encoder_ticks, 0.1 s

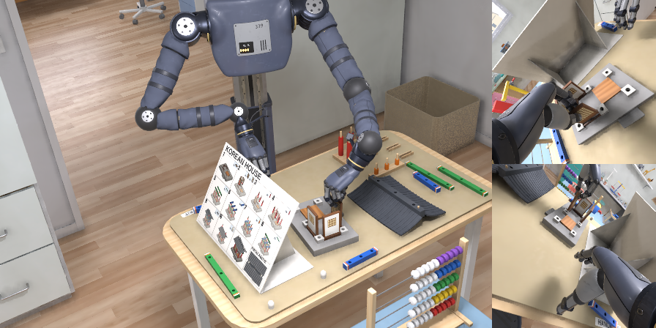R joints 32 35 -89 123 -4 -78 75, 333 -45 102, 0 0 -100, 96 29 0, 96, tips 15 -12 123, 21 106 124, 4 106 125, -13 107 122, -28 104 102. L joints 43 18 -31 56 68 -76 -74, 609 157 129, 3 1 -100, -15 99 0, 3, tips 15 -38 125, 24 -57 125, 7 -55 125, -10 -43 56, -22 -41 51. Torso joints 821. Base. Camera 2047 -252 1263, -83 8 -55, 15 98 -9
2408,2448,1033,3449,2008,1162,2907,96,15,-12,123,21,106,124,4,106,125,-13,107,122,-28,104,102,2539,2257,1701,2680,2819,1180,1208,3,15,-38,125,24,-57,125,7,-55,125,-10,-43,56,-22,-41,51,821,0,0,2048

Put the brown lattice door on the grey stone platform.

2408,2448,1033,3449,2008,1162,2907,96,15,-12,123,21,106,124,4,106,125,-13,107,122,-28,104,102,2539,2258,1702,2680,2818,1182,1212,0,14,-55,119,23,-52,123,6,-46,121,-10,-43,55,-21,-41,51,821,0,0,2048
